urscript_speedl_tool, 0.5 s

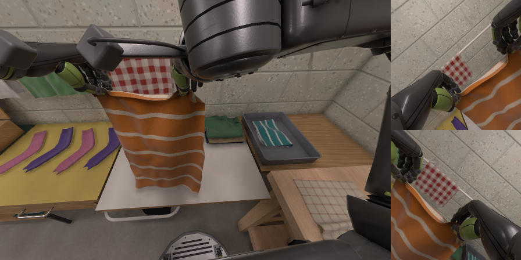R -29 155 287, -9 92 37, -20 -38 90, 0, tips 16 45 122, 22 57 125, 4 53 125, -13 50 122, -28 52 109. L -218 153 288, 8 92 38, -18 38 -90, 0, tips 16 -44 122, 21 -57 125, 4 -55 124, -13 -53 121, -27 -55 110. Base. Head -8 45. Camera 588, 0 71 71, 100 0 0

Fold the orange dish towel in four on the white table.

speedl(in_tool([-0.046, 0.101, 0.273, 0.09, 0.00, -0.01]), a=5) # right
rq_move(255) # right
set_thumb([0.000, 0.000, 0.000]) # right
set_index([0.000, 0.000, 0.000]) # right
set_middle([0.000, 0.000, 0.000]) # right
set_ring([0.000, 0.000, 0.000]) # right
set_little([0.000, 0.000, 0.000]) # right
speedl(in_tool([-0.040, -0.101, 0.273, -0.09, 0.00, 0.00]), a=5) # left
rq_move(255) # left
set_thumb([0.000, 0.000, 0.000]) # left
set_index([0.000, 0.000, 0.000]) # left
set_middle([0.000, 0.000, 0.000]) # left
set_ring([0.000, 0.000, 0.000]) # left
set_little([0.000, 0.000, 0.000]) # left
set_base([0.000, 0.000, 0.000])
set_head([0.00, 0.00])
